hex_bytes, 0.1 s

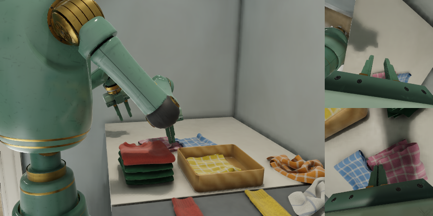R 38 383 1063, 20 98 2, -97 20 -11, 2. L -156 330 1213, 29 94 20, 89 -34 29, 30. Base. Camera 1222, 0 24 97, 100 -1 0

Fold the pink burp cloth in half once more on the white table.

7FF7E27E88137FE7E3F92800800800800800800B93800800800
